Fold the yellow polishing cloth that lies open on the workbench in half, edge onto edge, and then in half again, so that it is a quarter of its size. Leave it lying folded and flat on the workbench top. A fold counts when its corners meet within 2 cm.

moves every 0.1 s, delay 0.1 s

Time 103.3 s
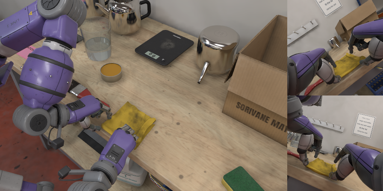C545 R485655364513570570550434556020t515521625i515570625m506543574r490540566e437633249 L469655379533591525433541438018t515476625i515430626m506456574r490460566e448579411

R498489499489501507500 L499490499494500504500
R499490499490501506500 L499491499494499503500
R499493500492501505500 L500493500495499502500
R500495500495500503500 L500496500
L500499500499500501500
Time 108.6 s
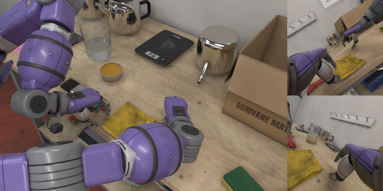C545 R516656386485588546511456589025t515519624i515575625m506543574r490540566e464600308 L468651379527595514431529434017t515476625i515430626m506456574r490460566e445577419

R494498502490505513500
R494501502490505512500e498494511
R494501502490505512500 Le501498498
R494503502491504512500e500500509
R494505502492504511500 Le501498499
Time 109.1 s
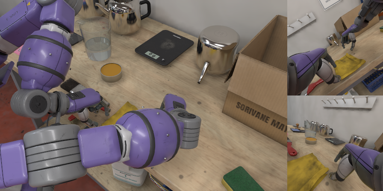C545 R512656386469589532527476593025t515519624i515575625m506543574r490540566e463596314 L468650379527595515431530434017t515476625i515430626m506456574r490460566e445575419

R495509501492504510500
R494509501493504510500
R497502502494503507500
R497506501495502507500
R498506501496502505500
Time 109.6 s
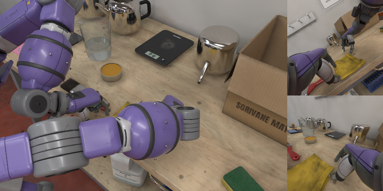C545 R509659386456587524536493593025t515519624i515575625m506543574r490540566e463599319 L468650379527595514431530434017t515476625i515430626m506456574r490460566e445576419

R499505500497502504500
R499503500498501503500
hold
hold
hold
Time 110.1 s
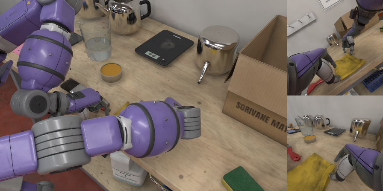C545 R508661386451585521538499592025t515519624i515575625m506543574r490540566e463600320 L468650379527595514431530434017t515476625i515430626m506456574r490460566e445576419

R500501500
R500502500
R499503500
R499503501
R499504501
R499505500
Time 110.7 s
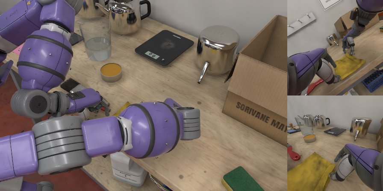C545 R508662387451585521538499592025t515519624i515575625m506543574r490540566e463601320 L468650379527595514431530434017t515476625i515430626m506456574r490460566e445576419

R498505500
R498504500
R498502501
R499502501
R499502501
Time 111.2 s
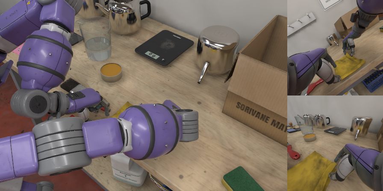C545 R507664387451585521538499592025t515519624i515575625m506543574r490540566e463601320 L468650379527595514431530434017t515476625i515430626m506456574r490460566e445576419

R499502500
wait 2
Rt500503501i500497500
Rt500505500i500495500
Ri500495500
Rt499505500i500495500
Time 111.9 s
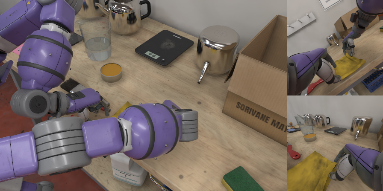C545 R507664387451585521538499593022t516520625i515572625m506543574r490540566e463601320 L468650379527595514431530434017t515476625i515430626m506456574r490460566e445576419

Rt499504500i500496500
Rt499505500
Rt499504499i500497499
Rt499508498i500492498m500500498r500500498
Rt499511497i501489497m500500497r500500497
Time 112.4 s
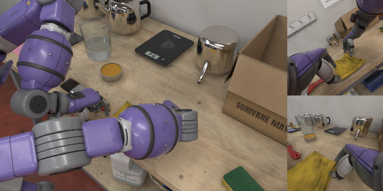C545 R507664387451585521538499593012t517526624i516564625m506543574r490540565e463601320 L468650379527595514431530434017t515476625i515430626m506456574r490460566e445576419

Rm500500497r500500497
Ri501496499m500500497r500500497
Rt500500501i500501501m500500497r500500497
Rt499496502i499504502m500500497r500500497
Rt499497501i499503501m500500497r500501498
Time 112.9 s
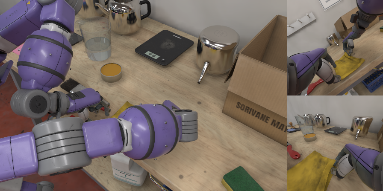C545 R507664387451585521538499592001t516534623i516558624m507543568r490540560e463601320 L468650379527595514431530434017t515476625i515430626m506456574r490460566e445576419

Rt499498501m500500499
R500501500t499498501i500500501m500500501r500501501
R500500500t499497501i500501501r500500502
R500498500t499495501i499504501m500500502r500500503
R502497499t499492501i499508500m500499504r500499505
R504495498t499493500i499508500r500499505
R505496498t500495500m500499503
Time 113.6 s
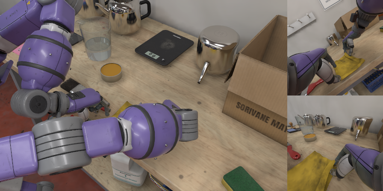C545 R507663387451585521538499593011t515528624i515565625m507543571r490540564e463601320 L468650379527595514431530434017t515476625i515430626m506456574r490460566e445576419

R505497498t500498500m500500502
R505498498e501506498
R507496497501500498500m499501501
R508495496502499497500
R508493497503498495500m500501501
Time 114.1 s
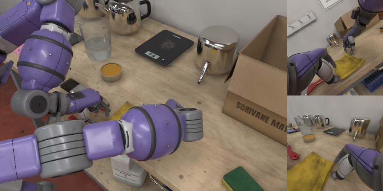C545 R510662385452585522538498592016t515524624i515569625m506543573r490540566e464603320 L468650379527595514431530434017t515476625i515430626m506456574r490460566e445576419

R506494498505497494500
R506493498507497492500
R505493499508496490500
R504493500508496488500
R503494500509495487500
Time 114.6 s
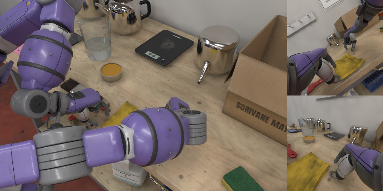C545 R514658385462588528532485593017t515524624i515569625m507543574r490540566e464603316 L468650379527595514431530434017t515476625i515430626m506456574r490460566e445576419

R503494501510495487500
R503496501510495487500
R504497500510495487500
R504498500510495487500
R504500500510495488500
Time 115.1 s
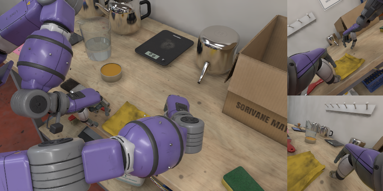C545 R516656385481589541516461591017t515524624i515569625m507543574r490540566e464603307 L468650379527595514431530434017t515476625i515430626m506456574r490460566e445576419

R505501499509495488500
R505501499509496489500
R505502499509496489500
R505502500509495488500
R505501500509495488500
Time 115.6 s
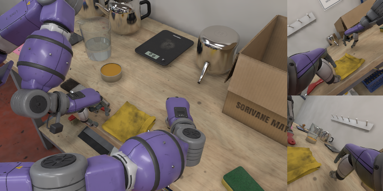C545 R519656386496584555498445584017t515524624i515569625m507543574r490540566e465610303 L468650379527595514431530434017t515476625i515430626m506456574r490460566e445576419

R505501500509496488500e500512501
R506501499509496488500
R506501500509495488500
R505505500508496490500
R505502501508496490500
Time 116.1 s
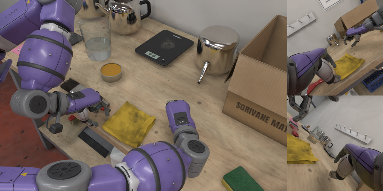C545 R522656386507575566481436574017t515524624i515569625m507543574r490540566e465616305 L468650379527595514431530434017t515476625i515430626m506456574r490460566e446575418

R504502501506497492500
R503502500504498495500
R502501500502499497500
R501500500
hold
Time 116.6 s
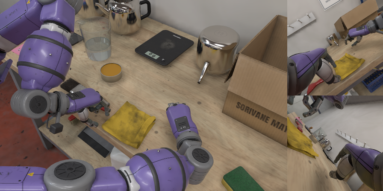C545 R525657386512567574469432567017t515524624i515569625m507543574r490540566e465622309 L468650379527595514431530434017t515476625i515430626m506456574r490460566e446575419

hold
hold
L501500502
L503499504500501500500
L506498507501501500500
L508498509501502499500
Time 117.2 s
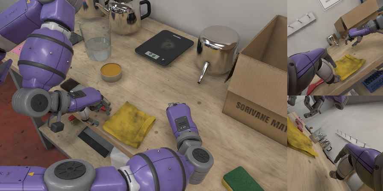C545 R525657386512567573469432567017t515524624i515569625m507543574r490540566e465622309 L469650380527595515430530435017t515476625i515430626m506456574r490460566e445575421

L510498513501503499500
L511498516502504499500
L514498520503504499500
L516498521503505498500
L517499523503507498500
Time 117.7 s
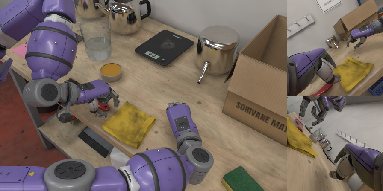C545 R525657386512567573469432567017t515524624i515569625m507543574r490540566e465622309 L476649389530594516427534441017t515476625i515430626m506456574r490460566e441575430

L518500525504508498500e489511534
L518500526505509498500e489518538
L517500525505509497500e488521537
L516499523505510496500e485519535
L515500521505510497500e483519533
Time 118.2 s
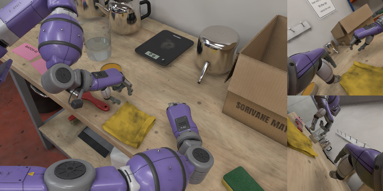C545 R525657386512567573469432567017t515524624i515569625m507543574r490540566e465622309 L485649401536591519420541456017t515476625i515430626m506456574r490460566e435583448

L514500520505511497500e482520531
L512501519506511497500e481521530
L510502518506512496500e479521529
R500501500 L509504518506513496500e475524529
L509504517507514496500e473523527
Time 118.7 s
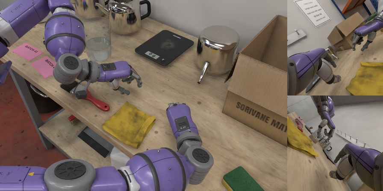C545 R525656386512567574469432567017t515524624i515569625m507543574r490540566e465622309 L492649411545587519416549478017t515476625i515430626m506456574r490460566e425593463

L508507517508515496500e471526526
L508506517508516495500
L507508517508516495500e467525522
L505508514507515496500
L503508512507515496500e471522515
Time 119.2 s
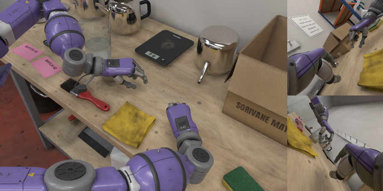C545 R525657386512567573469432567017t515524624i515569625m507543574r490540566e465622308 L496653419556581518417556509017t515476625i515430626m506456574r490460566e410605475

L502506509506513496500
L501507508505511497500
L501506506504510497500
L501505505504508498500
L500503504502505499500
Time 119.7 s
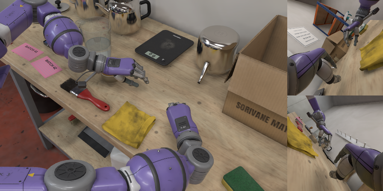C545 R525657386512567573469432567017t515524624i515569625m507543574r490540566e465622309 L497655423564576514424558528017t515476625i515430626m506456574r490460566e401610478

L500501502501503499500
L500501501
hold
hold
hold
L499499498500499501500t500505500i500496500
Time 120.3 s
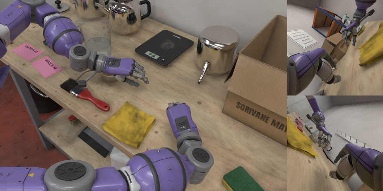C545 R525657386512567573469432567017t515524624i515569625m507543574r490540566e465622309 L497656424565575513426559532017t515476625i515430626m506456574r490460566e399611479

L499498497499498502500t500510500i500490500
L498496496498497504500
L496495495496495505500
L494493492495493507500
L493493489494492509500
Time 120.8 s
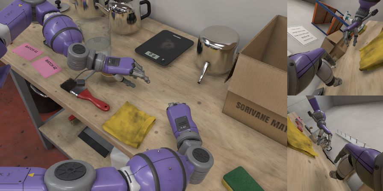C545 R525657386512567573469432567017t515524624i515569625m507543574r490540566e465622309 L495654421558580513419554524032t515485625i515421626m506456574r490460566e401609478

L492492487493491510500
L491493485493489511500
L490493485493489512500
L489494485493489512500
L488494484493489512500e520481488
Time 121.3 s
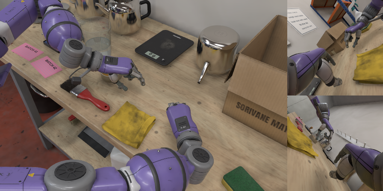C545 R525657386512567573469432567017t515524624i515569625m507543574r490540566e465622309 L490651415541590511409541504032t515486625i515420626m506456574r490460566e408604475

L488496483493490511500
L489497483493490510500
L489498482493490510500
L488498482494491510500
L488499481494492510500
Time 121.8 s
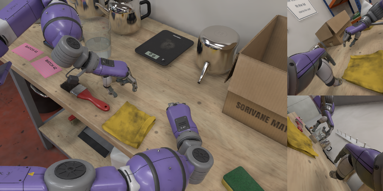C545 R525657386512567573469432567017t515524624i515569625m507543574r490540566e465622309 L482650405520598504404520481032t515486625i515420626m506456574r490460566e420595467

L486500480494491510500e517487484
L485502478494490510500
L484503475493491510500
L483505474493491510500
L483506475494492509500
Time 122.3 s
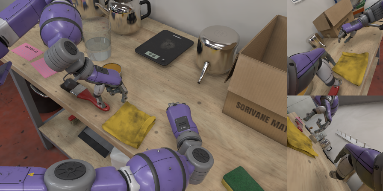C545 R525657386512567573469432567017t515524624i515569625m507543574r490540566e465622309 L475650394504600496406503466032t515486625i515420626m506456574r490460566e427591460

L484507476495492509500
L486507480495493508500e514496484
L489508483496494506500
L492508488497496504500
L495509492498498503500
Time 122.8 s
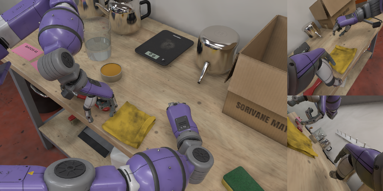C545 R525657386512567573469432567017t515524624i515569625m507543574r490540566e465622309 L467654383492599487412487455032t515486625i515420626m506456574r490460566e435589452

L498508496498498502500
L499510497
L499510498499499501500
L500510498
L500508499499499501500
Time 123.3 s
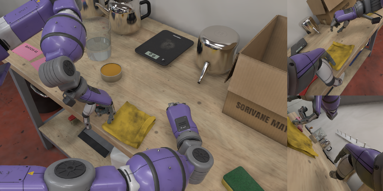C545 R525657386512567573469432567017t515524624i515569625m507543574r490540566e465622309 L466660381490598484414483453032t515486625i515420626m506456574r490460566e438592449

L500506500
L499504500
hold
hold
hold
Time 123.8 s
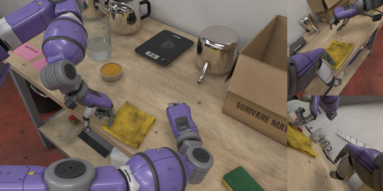C545 R525657386512567573469432567017t515524624i515569625m507543574r490540566e465622309 L465661380489598484414483452032t515486625i515420626m506456574r490460566e439593449

L501500501
L502500502
L504500502
L506501502
L507501503
L507500504
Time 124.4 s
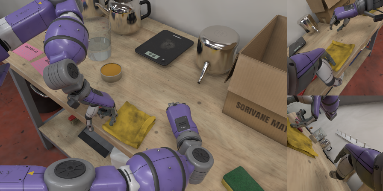C545 R525657386512567573469432567017t515524624i515569625m507543574r490540566e465622309 L468662381489598484414482452032t515486625i515420626m506456574r490460566e438594450

L508500504
L509500504
L508500504e498497501
L507500503
L505500502
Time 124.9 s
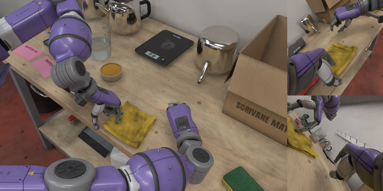C545 R525657386512567573469432567017t515524624i515569625m507543574r490540566e465622309 L472662383489598484414482452032t515486625i515420626m506456574r490460566e437593451

L503500501
hold
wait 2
L500499500
L500498500
L500496500
